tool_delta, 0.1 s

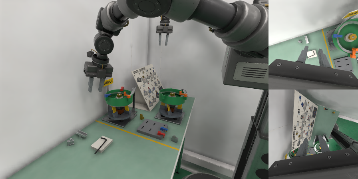R 214 -1 1062, 0 100 0, 100 0 -1, 36. L -175 199 588, -27 95 15, 83 15 53, 35. Base. Camera 442, 0 32 95, 100 -1 0

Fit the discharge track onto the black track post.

R500500500500500500500 L497473562503506474500 B500500500
